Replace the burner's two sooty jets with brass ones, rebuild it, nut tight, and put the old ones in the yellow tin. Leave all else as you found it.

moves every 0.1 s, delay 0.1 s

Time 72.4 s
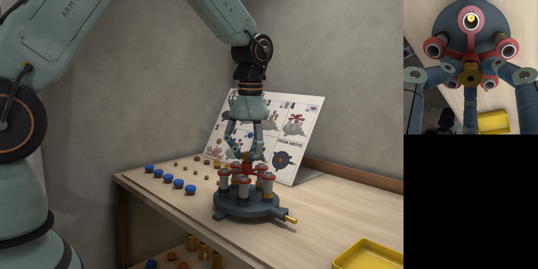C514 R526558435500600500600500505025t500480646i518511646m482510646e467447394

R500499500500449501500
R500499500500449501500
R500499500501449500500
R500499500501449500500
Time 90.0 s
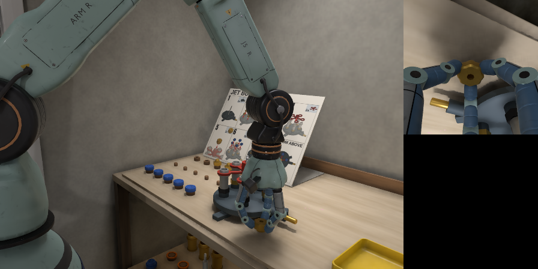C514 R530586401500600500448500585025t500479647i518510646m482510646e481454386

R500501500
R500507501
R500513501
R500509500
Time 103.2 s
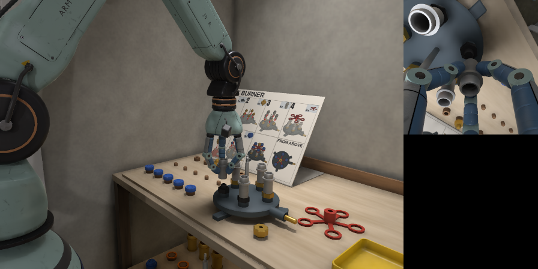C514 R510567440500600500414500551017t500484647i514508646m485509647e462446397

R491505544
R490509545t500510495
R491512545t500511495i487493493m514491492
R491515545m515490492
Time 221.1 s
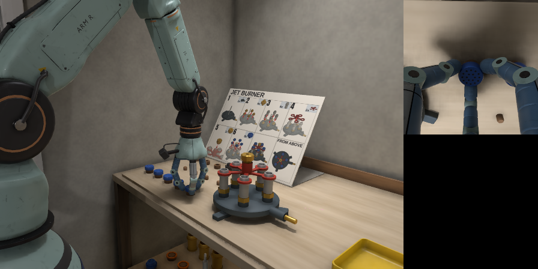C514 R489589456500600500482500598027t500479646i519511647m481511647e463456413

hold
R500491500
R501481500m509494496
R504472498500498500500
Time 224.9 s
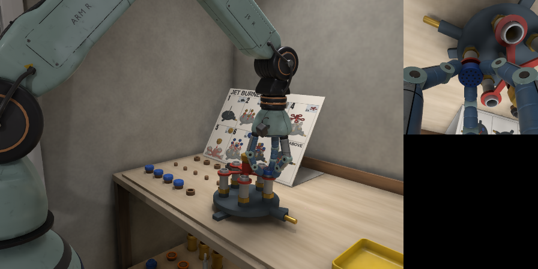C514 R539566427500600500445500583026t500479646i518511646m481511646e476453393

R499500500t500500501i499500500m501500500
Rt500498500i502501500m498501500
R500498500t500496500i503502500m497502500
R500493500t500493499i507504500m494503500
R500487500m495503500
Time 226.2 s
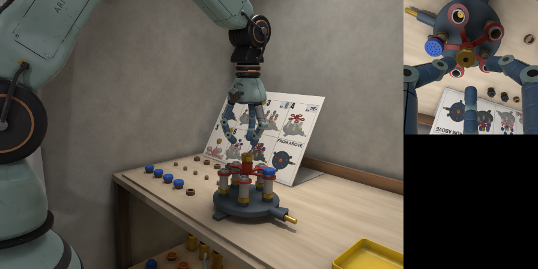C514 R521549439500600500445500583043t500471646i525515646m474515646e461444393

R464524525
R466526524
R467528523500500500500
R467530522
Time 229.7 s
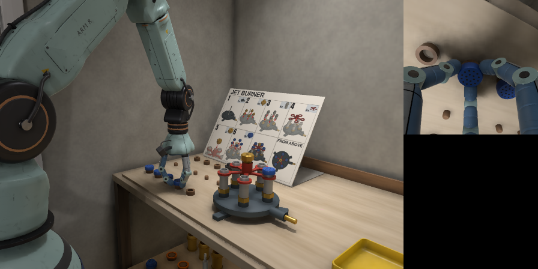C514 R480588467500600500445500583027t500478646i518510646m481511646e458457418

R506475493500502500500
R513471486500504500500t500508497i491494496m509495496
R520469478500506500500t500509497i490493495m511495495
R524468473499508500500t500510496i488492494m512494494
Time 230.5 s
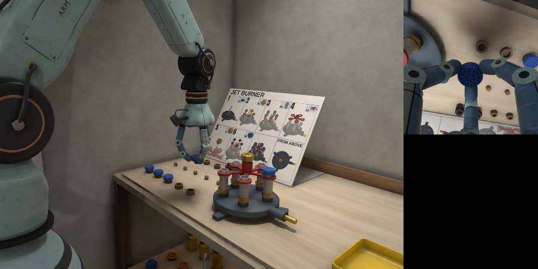C514 R497562448500600501461499592026t500478646i518510646m482511646e455443397

R529475468499508500500
R530478468499508500500
R532481466499509500500
R532487466500508500500
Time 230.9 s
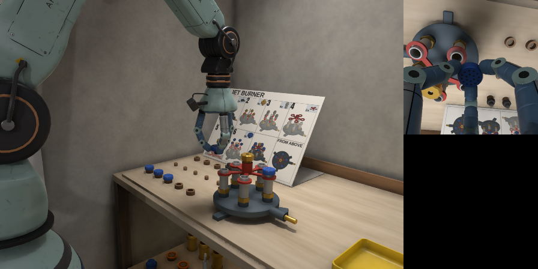C514 R510552434500600500473500596026t500478646i518510646m482511646e456440388

R531500467500508500500
R527513470499508499500
R518523480499506499500
R508525491499504500500
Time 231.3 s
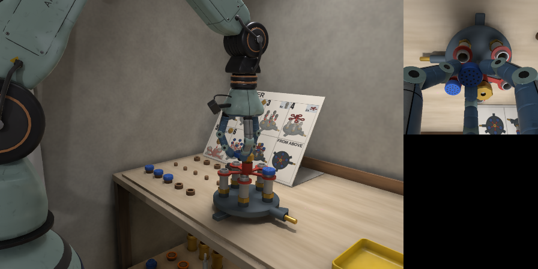C514 R522556421500600501484499599026t500478646i518510646m482511646e462442387

R502517497
hold
R500500500500500499500
hold
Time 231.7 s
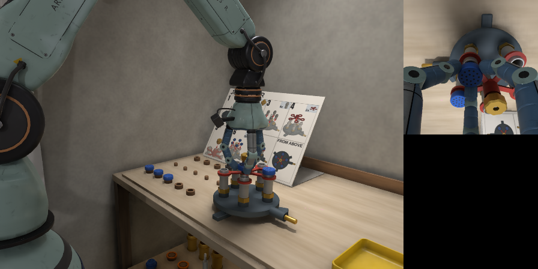C514 R523561420500600500486500599026t500478646i518510646m482511646e464444388

hold
R500502501m511492494
R500503502
R500504501
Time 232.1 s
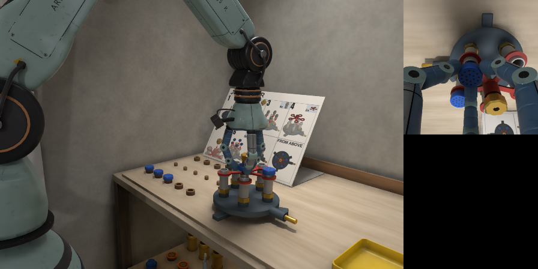C514 R523561421500600500486500599026t500478646i518510646m481511646e464444388

R501505500
R500505500
R500505500
R500505500
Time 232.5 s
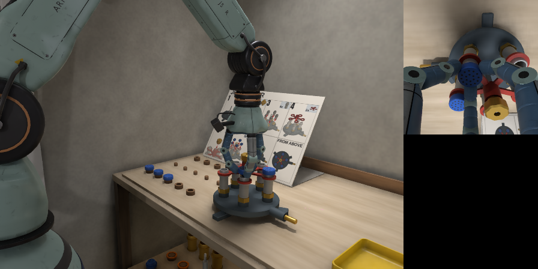C514 R523564421500600500486500599026t500478646i518510646m481511646e465445389

R500505500
R500505500
R500505500
R500503500
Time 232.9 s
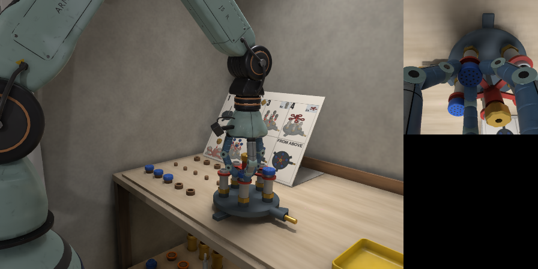C514 R523566421500600500486500599026t500478646i518510646m481511646e466446389

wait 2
R500501500t500505498i494496498m506496498
Rt500499500i499500500m501500500
R500500500t500498500i502501500m498501500
R500498500t500496500i504502500m497502500
R500493500t500494500i507504500m494503500
R500487500m495503500
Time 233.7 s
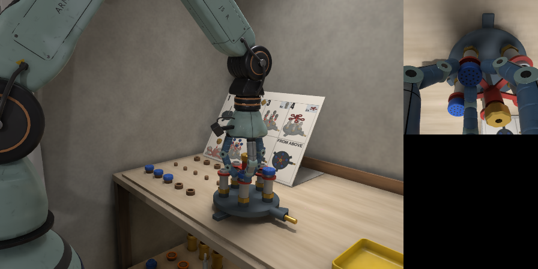C514 R523564421500600500486500599035t500474646i522512646m477513646e466445389

R498476502m497502500
R495466506
R486465515
R477471526500499500500
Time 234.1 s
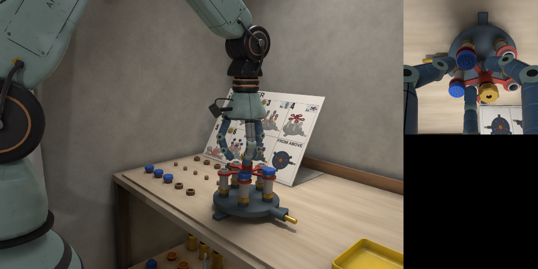C514 R520552424500600500486500599043t500471646i526514647m475515646e458440386

R471488533
R468503537
R467515538
R467521537500499501500
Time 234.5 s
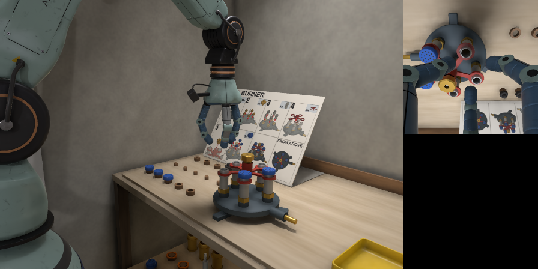C514 R506551439501600500485501599043t500471646i526515647m475515646e454440390

R468524535
R469526534501499500500
R470528534
R470529533
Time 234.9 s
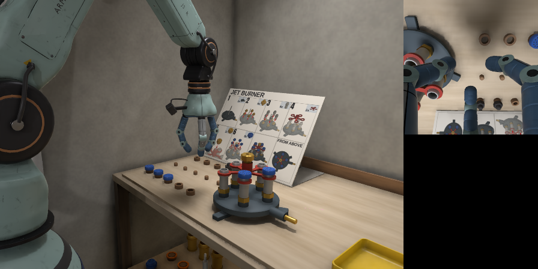C514 R492562455501600499484501599043t500471646i526515647m475515646e454444400

R471529532
R471530532501499501500
R471530533
R472529531500499500500
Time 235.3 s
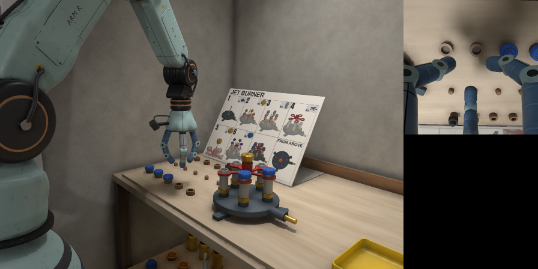C514 R479575469500600500483500599043t500471646i526515647m475515646e454452413

R476524527
R481518521
R489510511
hold
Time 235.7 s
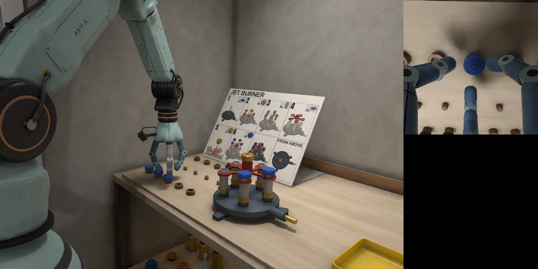C514 R470583478500600499482501598043t500471646i526515647m475515646e452458422

R500500500501500500500
hold
hold
R501505500
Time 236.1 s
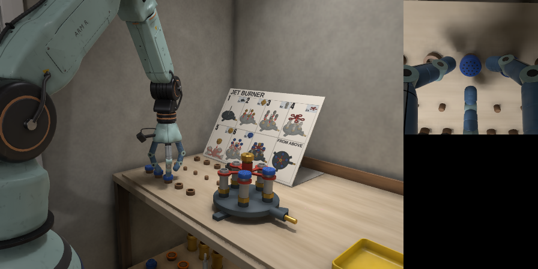C514 R470584478500600500482500598043t500471646i526515647m475515646e452458421

R501511500t500503500i497499500m503499500
R501513501t500503499i495498498m504498499
R500512500t500502500i498499500m502499500
R500507500t500504499i495497499m504498499
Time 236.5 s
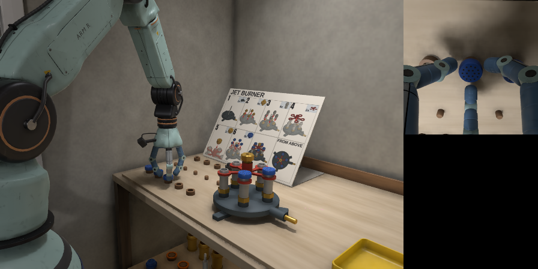C514 R471589478500600500482500598037t500473646i522513646m477513646e453461424

R500502500t500499501i501500501m499501501
Rt500503499i496497499m504497499
Rt500504501i497498501m502498501
Rm503498501
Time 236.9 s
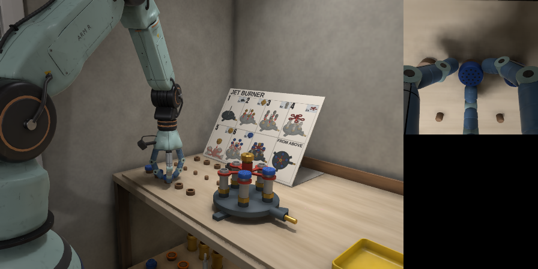C514 R471589478500600500482500598030t500476646i520511646m480512646e453461424

Rt500504501i501501501m503499501
Rt500502499i497499499m502499499
Rt500506497i492495496m507496496
Rt500507496i489493495m509494495
hold
Ri491495496
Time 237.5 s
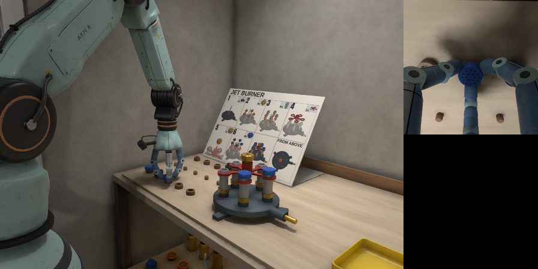C514 R471589478500600500482500598027t500478646i518510646m481511646e453461424

hold
hold
R500491500
R502481499
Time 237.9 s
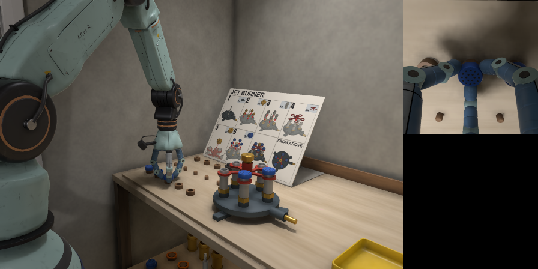C514 R471588478500600500482500598027t500478646i518511646m481511646e453460423

R512477494
R523477488
R532475483t500507497i491494495m509495496
R537474481t500508497i489493495m511494495
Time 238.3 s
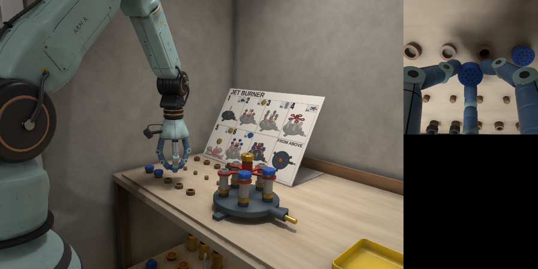C514 R480577473500600500482500598027t500478646i518510646m481511646e455455416

R539474480t500510496i488493494m512493494
R540474479m513493494
R540476479
R541477479500500500500
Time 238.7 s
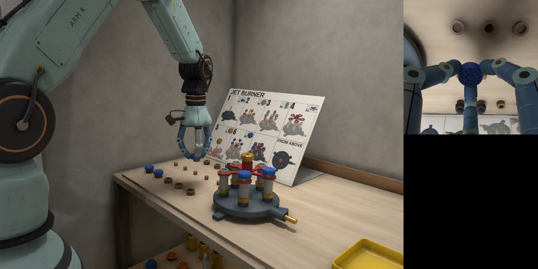C514 R497566465500600500482500598026t500479646i518510646m481511646e459451407

R542479478i487492494
R542482478
R543485478
R544488477
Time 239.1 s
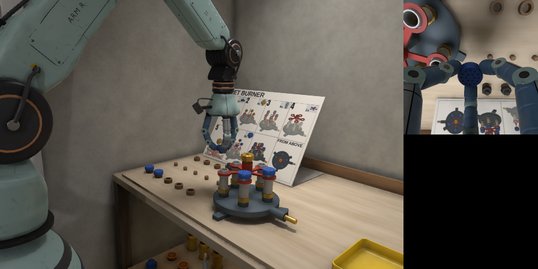C514 R516558455500600501482499598026t500478646i518510646m481511646e464450402

R544495477
R543502478
R536509482
R525514487
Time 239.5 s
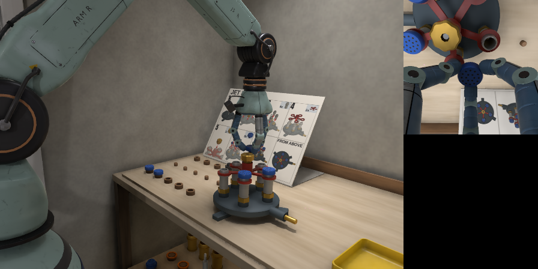C514 R534558446500600500482500598026t500478646i518510646m481511646e473455400

R512510493
hold
hold
hold
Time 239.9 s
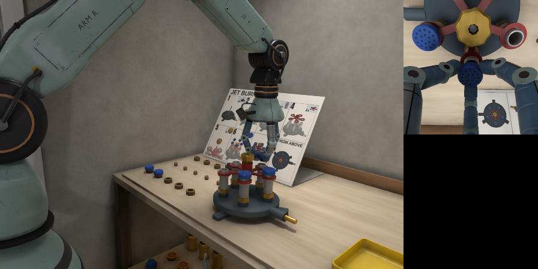C514 R537561444500600500482500598026t500478646i518510646m481511646e475456400

hold
R499502501i487493494m512492494
R499503501
R499504501
R500504501
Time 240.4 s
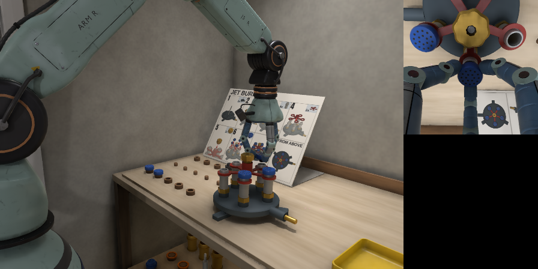C514 R537562444500600500482500598026t500478646i518510646m481510646e475457400

R500505500t500508497i490494495m510494495
R500505500t500506497i492495496m508495496
R500505500
R500504500
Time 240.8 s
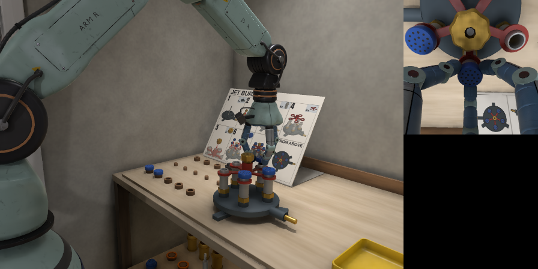C514 R537564444500600500482500598027t500478646i518510646m481510646e476458401

R500505500
R500505500
hold
hold
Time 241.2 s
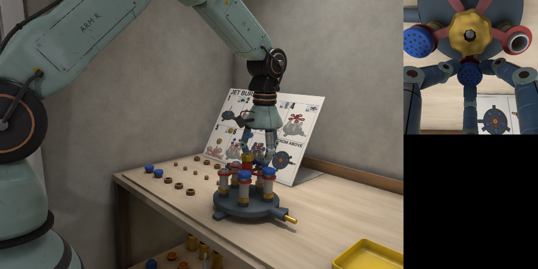C514 R537566444500600500482500598027t500478646i518510646m481510646e477458401

Rt500506498i494496497m507496497
R500500500t500502499i498499499m502499499
R500499500t500499500i501501500m499501500
R500498500t500497500i503501500m497501500
R500493500t500495500i504502500m496502500
R499487501
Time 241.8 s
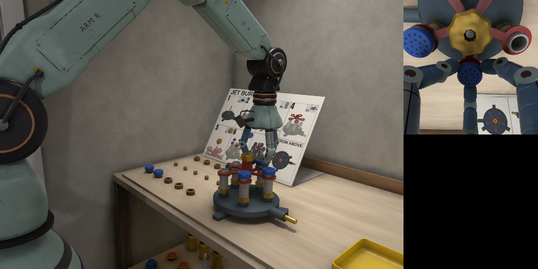C514 R537564444500600500482500598033t500474646i520511646m478512646e476458401

R491480506i504503500m498502500
R480475512t500499500i503502500m498502500
R468481519t500499501m499502501
R459491525i502501501
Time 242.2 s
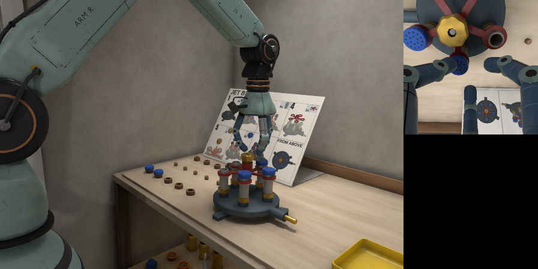C514 R529555449501600500482500598040t500472646i524514646m475514646e469452400

R456501527
R456508526t500499500
R456513526500499501500
R457516526
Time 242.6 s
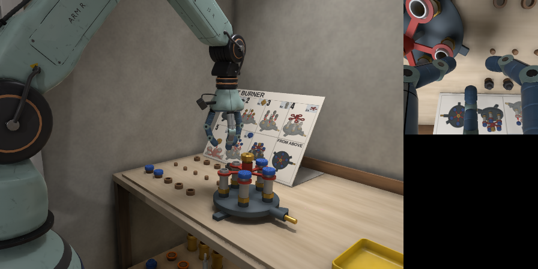C514 R509558461500600500482500598043t500470647i526514647m475515647e462450404

R457519526
R458520525
R459521525
R459522525
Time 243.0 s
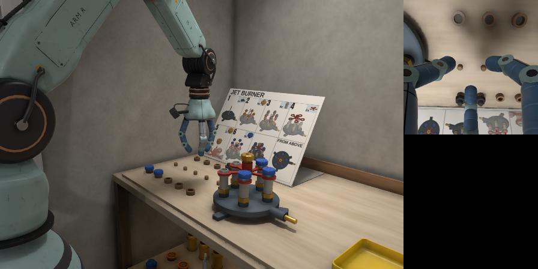C514 R491567472500600500481500598043t500470647i526514647m475515647e457452411

R459523525
R460523524500499500500
R459524524
R461523523
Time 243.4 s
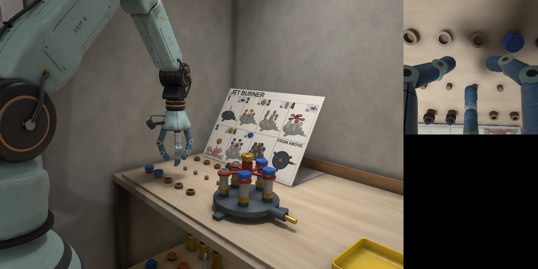C514 R473577482500600499481501598043t500470647i526514647m475515647e452457421

R467519520
R474514516
R486507509
R496502502
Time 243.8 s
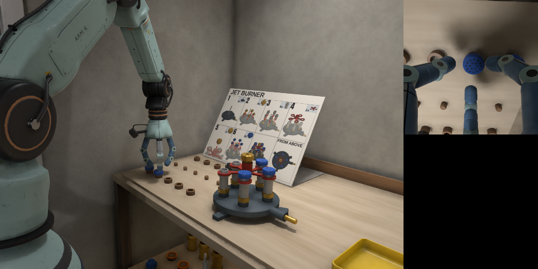C514 R461583489500600499481501598043t500470647i526514647m475515647e448462427

hold
hold
R501506500
R501512500t500501500i499500500m501499500
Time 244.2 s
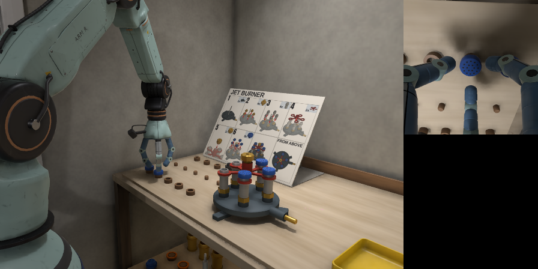C514 R461584489500600500481500598043t500470647i526514647m475515647e448462428

R501513500t500504499i494497498m505497498
R500512500t500503500i498499500m502499500
Rt500504499i495497498m505497498
R500502500t500499500i501500500m499500500
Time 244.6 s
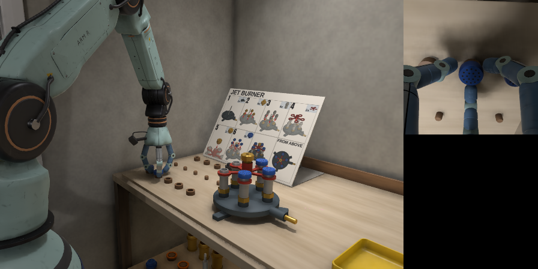C514 R461589489500600500481500598035t500474646i522513646m478513646e449465430

Rt500504501i497498501m503498501
Rt500503501i498499501
Rt500505500i497498500
Rt500506500i495497500m505497500
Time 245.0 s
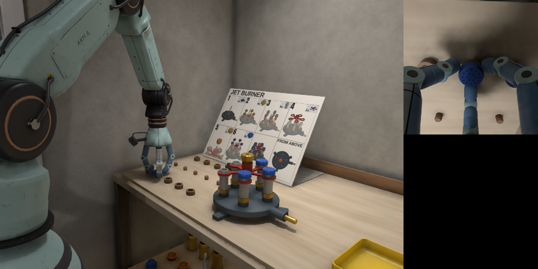C514 R461589489500600500481500598030t500477647i520511647m480511647e449465430

Rt500501500i499500500m501499500
Rt500504498i494497497m507496497
Rt500508496i489494494m512493494
Rt500512495i485492493m515492492
Rt500511495i486492493
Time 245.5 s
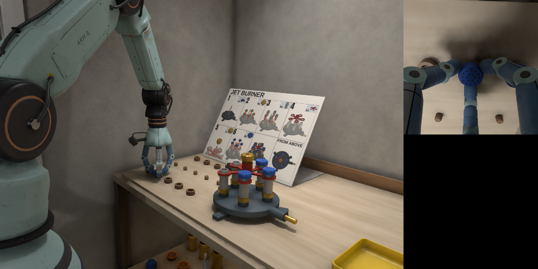C514 R461589489500600500481500598027t500479647i519511646m482510647e449465430

R500498500
R500491500
R501483499
R508479490
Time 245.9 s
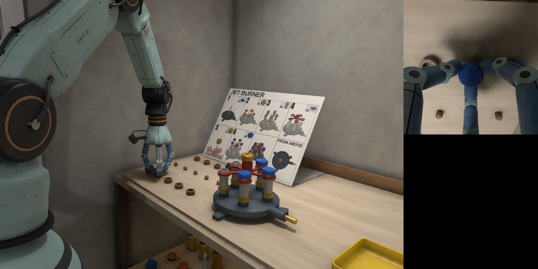C514 R462585489500600500480500598026t500479646i519511646m482511647e448463428

R517480480
R525479473
R529478469500499500500
R530479467
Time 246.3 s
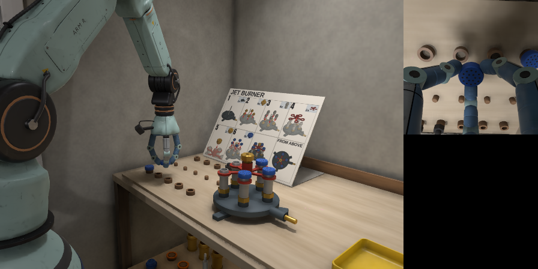C514 R472576478500600500480500598026t500479646i519511646m482511647e451454418

R530480466
R530481465
R531482465
R532483465
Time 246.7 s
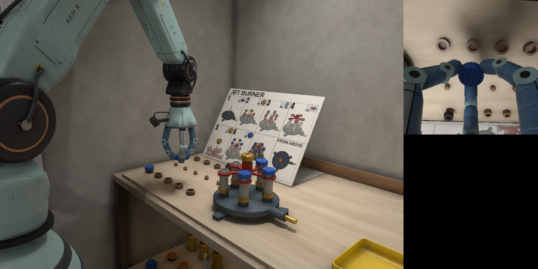C514 R485568463500600501480499598026t500479646i519511646m482511647e454447406

R532485465499499500500
R531486465
R531487465
R532491465
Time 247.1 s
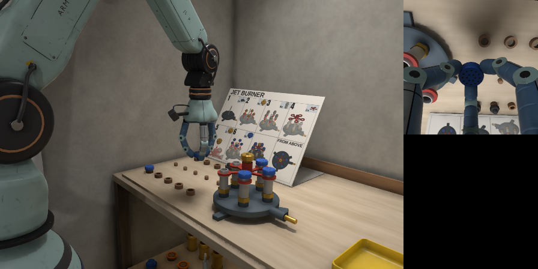C514 R499561447500600500479500598026t500479646i519510646m482511647e456443397

R531494465
R526499470
R520503478i487494494m513490493
R511503489500500500500
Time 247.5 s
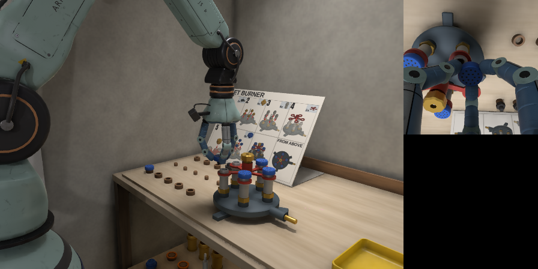C514 R511561435500600500478500598026t500479646i518510646m482512647e460443392

hold
R500500500
hold
Rt500507497i491496496m508491495
